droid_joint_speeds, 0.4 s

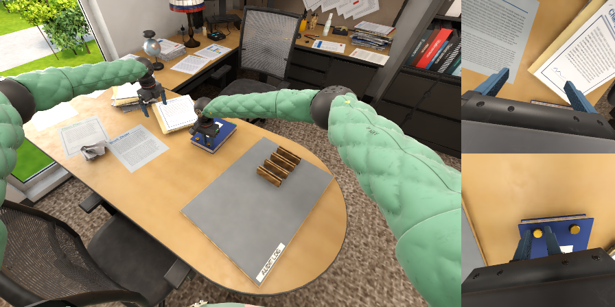R joints 78 5 -107 65 -94 68 -94, 860 138 51, 0 0 -100, 40 92 0, 26. L joints 82 37 -101 58 92 -73 -100, 992 407 153, 0 0 -100, 85 -52 0, 110. Torso joints 761. Base. Head 2 48. Camera 147 8 782, 66 2 -75, 3 -100 0

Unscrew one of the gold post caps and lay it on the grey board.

[-0.01, 0.00, 0.01, -0.01, 0.00, 0.01, 2.04, 0.76, 0.00, 0.00, 0.00, 0.00, 0.00, 0.00, 0.00, 0.00, 0.002, 0.000, 0.000, 0.000, 0.00, 0.00]
